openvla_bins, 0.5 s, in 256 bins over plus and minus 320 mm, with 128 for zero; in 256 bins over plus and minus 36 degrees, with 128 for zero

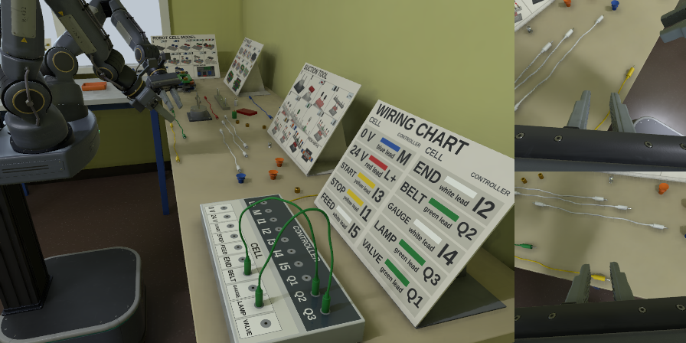R -274 -169 1150, 56 53 64, 54 35 -77, 26. L -288 -231 1308, 49 86 -17, -73 29 -61, 26. Base. Camera 1267, 0 -91 -42

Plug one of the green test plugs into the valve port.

128 128 128 128 128 128 59 128 128 128 128 128 128 59 128 180 128
